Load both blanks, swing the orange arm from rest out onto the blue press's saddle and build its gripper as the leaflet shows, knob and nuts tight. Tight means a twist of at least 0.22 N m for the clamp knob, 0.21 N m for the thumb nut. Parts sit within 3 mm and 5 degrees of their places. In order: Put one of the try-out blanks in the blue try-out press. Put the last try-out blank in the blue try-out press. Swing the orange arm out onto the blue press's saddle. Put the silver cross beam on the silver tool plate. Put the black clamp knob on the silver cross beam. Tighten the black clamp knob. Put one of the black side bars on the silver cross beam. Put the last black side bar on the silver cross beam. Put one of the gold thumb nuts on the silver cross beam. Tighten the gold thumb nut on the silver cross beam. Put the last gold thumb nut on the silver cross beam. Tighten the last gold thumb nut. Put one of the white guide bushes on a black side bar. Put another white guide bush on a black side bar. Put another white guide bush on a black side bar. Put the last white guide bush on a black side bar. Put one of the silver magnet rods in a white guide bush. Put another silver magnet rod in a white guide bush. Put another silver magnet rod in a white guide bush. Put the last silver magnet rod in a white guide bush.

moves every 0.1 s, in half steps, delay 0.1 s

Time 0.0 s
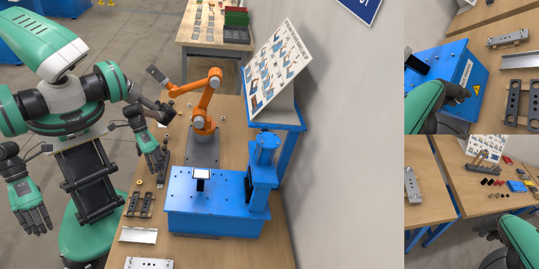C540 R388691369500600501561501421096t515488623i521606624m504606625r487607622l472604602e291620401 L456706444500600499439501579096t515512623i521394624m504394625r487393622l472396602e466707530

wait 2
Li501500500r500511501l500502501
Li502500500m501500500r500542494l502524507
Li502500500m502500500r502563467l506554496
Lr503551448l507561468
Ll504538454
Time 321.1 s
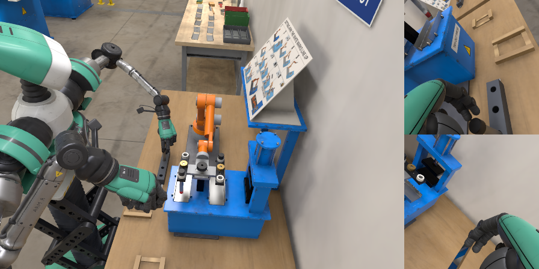C540 R474635343500600500599500514038t515521624i524573625m507573626r490540566l479539560e403644299 L470722483500600499469500595028t515474625i524432625m506432626r490460566l479461559e401642551

hold
L500502500t500497500i500502501m500503500
L500502500502502499500t500494500i500504501m500506500
Li500505500
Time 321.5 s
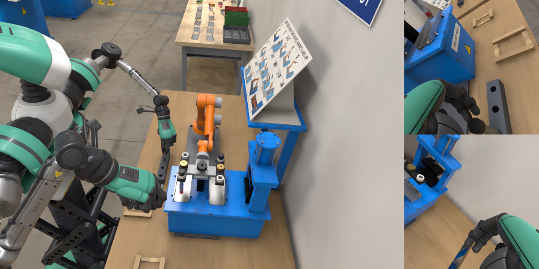C540 R474635343500600500599500514038t515521624i524573625m507573626r490540566l479539560e403644299 L470722483500600500469500595026t515473625i524433626m506433626r490460566l479461559e401642551

Lt500495500i500507500m500506500
Lt500495500i500507500m500506500
Lt500500499i499502500m500503500
L500496500t501491497i499504498m500503498
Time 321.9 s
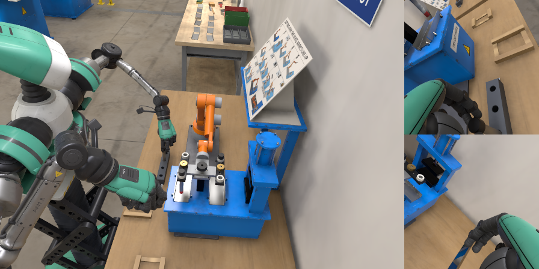C540 R474635343500600500599500514038t515521624i524573625m507573626r490540566l479539560e403644299 L470722483500600500469500595016t515470625i525439626m507439626r490460566l479461559e401642551

L500488500t502483494i498506497m499506496r500500497l500500498
L502458499t503477492i498509496m499508495l501500497
L502430493t502479493i498510497r500500497
L509414476500496500500t502481494r500500497l501499497
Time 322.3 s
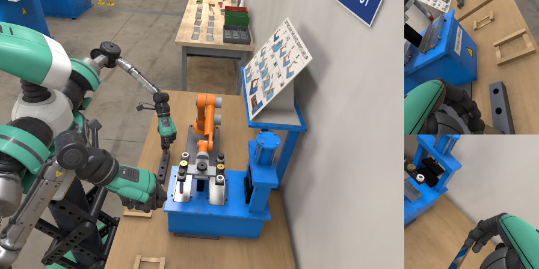C540 R474635343500600500599500514038t515521624i524573625m507573626r490540566l479539560e403644299 L470716483500600500469500595014t515467624i524438625m506440625r491460563l479461557e400641552

L518410457498494501500
L526412444498492501500i498511496r500500497l500500498
L529416439501490502500t501482494r500500497l500500498
L531418438501490502500e559500486
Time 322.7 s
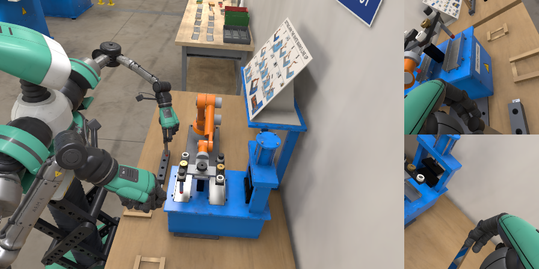C540 R474635343500600500599500514038t515521624i524573625m507573626r490540566l479539560e403644299 L474697474500600500464500593014t515467624i524438626m506440625r491460560l479461554e403640551

L530418436500490500500e561494482
L530416436499490498500m500508497r499499498l500499498e567498473
L528418437500492500500e571498468
L530418436500492500500e571490465
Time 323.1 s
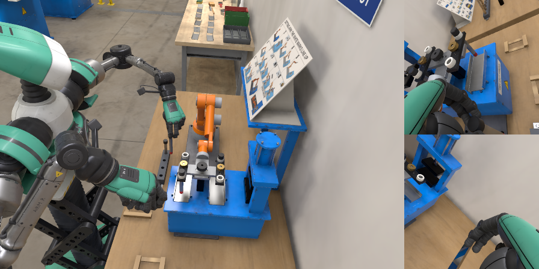C540 R474635343500600500599500514038t515521624i524573625m507573626r490540566l479539560e403645299 L480679460500600500458500591014t515467624i523438625m506440625r490460557l479460552e416640547

L530418436499490498500r500498499l500499499e572484457
L530418436500490500500e570480454
L528416437500490500500e567472449
L528416437499490498500e560464446
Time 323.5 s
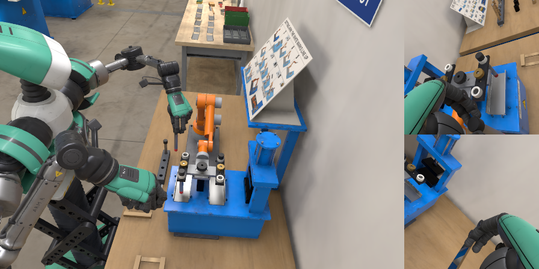C540 R474635343500600500599500514038t515521624i524573625m507573626r490540566l479539560e403644299 L487661446499600501451499587014t515467624i523438625m506440625r490458556l478459551e432637538

L528416437499490498500
L528418437500490500500
L528428440500492500500
L521466455499494498500
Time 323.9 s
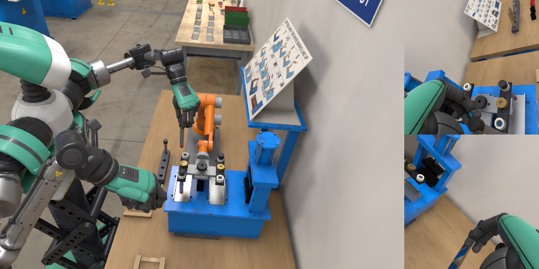C540 R474635343500600500599500514038t515521624i524573625m507573626r490540566l479539560e403644299 L493643432499600500445499584014t515467624i523438625m506440625r490458556l478459551e445629525

L513504473499496498500
L506514488
hold
hold
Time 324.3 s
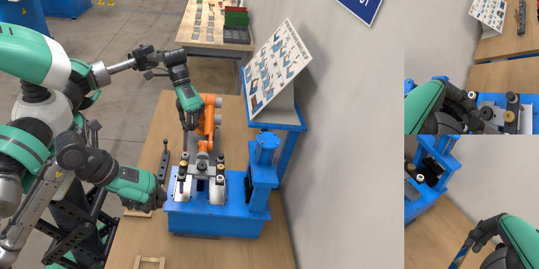C540 R474635343500600500599500514038t515521624i524573625m507573626r490540566l479539560e403644299 L496642427500600500443500582014t515467624i523438625m506440625r490458556l478459551e449626518

hold
L498514504497498500500
L499530508496498498500
L500526507497500500500
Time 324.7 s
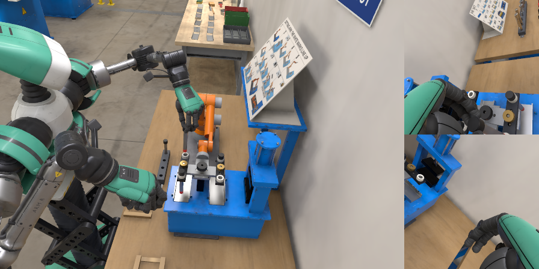C540 R474635343500600500599500514038t515521624i524573625m507573626r490540566l479539560e403644299 L496645427500600499442501582014t515467624i523438625m506440625r490458556l478459551e449627519

L504514505t500482494r499499500
L503508500
L503508498
L500508497
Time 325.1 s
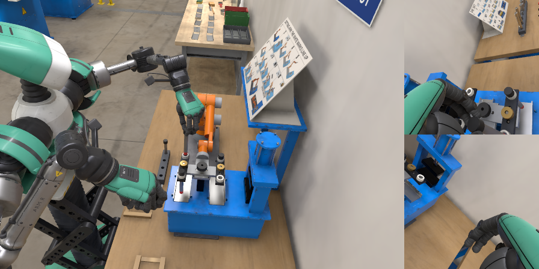C540 R474635343500600500599500514038t515521624i524573625m507573626r490540566l479539560e403644299 L496648428500600498443502582014t514467624i523438625m506440625r490457556l478459551e448630521

L497508500
hold
hold
hold
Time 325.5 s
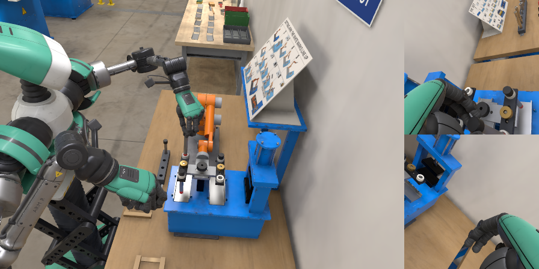C540 R474635343500600500599500514038t515521624i524573625m507573626r490540566l479539560e403644299 L496650428500600498443502582014t514467624i523438625m506440625r489457556l478459551e448630521

hold
L500530500
L498564501
L498586501e490532517
L498588501e491528514
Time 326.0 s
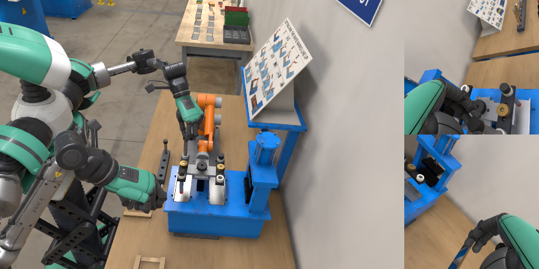C540 R474635343500600500599500514038t515521624i524573625m507573626r490540566l479539560e403644299 L496656428500600498443502582014t514467624i523438625m506440625r489457556l478459551e447633522

L500576500e493526510
L500558500
L497534500
L498512501
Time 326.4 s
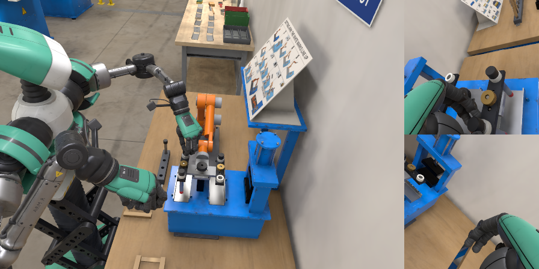C540 R474635343500600500599500514038t515521624i524573625m507573626r490540566l479539560e403644299 L496673428500600498443502582014t514467624i523438625m506440625r489457556l478459551e446639524

hold
hold
L498502501500500500500t502486496i499508498m500506498
L498500501t500495499i500503500m500502500
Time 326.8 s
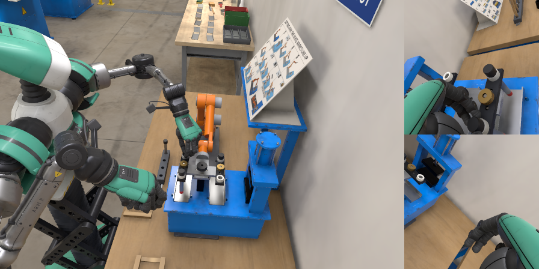C540 R474635343500600500599500514038t515521624i524573625m507573626r490540566l479539560e403644299 L496673428501600497443503582014t514467624i523438625m506440625r489457556l478459551e446640525

L500500500t500501500i500499500m500499500
Lt500501500m500499500
Lt500502500i499498500m500498500
Lt500502500i500498500m500497500
L498496501t500505500i500495500m500494500r500501501l500501501
